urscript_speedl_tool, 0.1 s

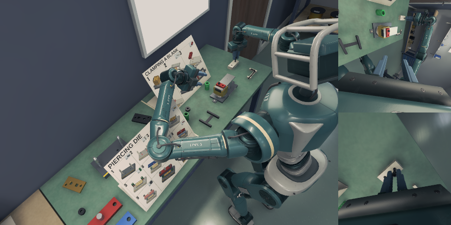R 335 935 1194, 1 100 0, 94 -1 33, 12. L 69 707 764, 67 57 47, 47 -82 33, 41. Base. Camera 1814, -9 77 63, 99 12 0

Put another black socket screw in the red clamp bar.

speedl(in_tool([-0.044, -0.034, -0.146, 0.01, 0.02, -0.23]), a=5) # right
rq_move(255) # right
speedl(in_tool([0.000, 0.000, 0.000, 0.00, 0.00, 0.00]), a=5) # left
rq_move(161) # left
set_base([0.000, 0.000, 0.00])
